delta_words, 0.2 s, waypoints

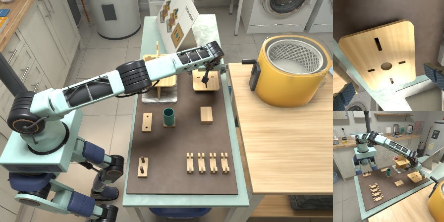R 148 874 901, 2 86 51, -100 0 2, 138. Base. Camera 953, -4 79 61, 100 5 0

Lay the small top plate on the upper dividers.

R right 1 down 20 B500500500
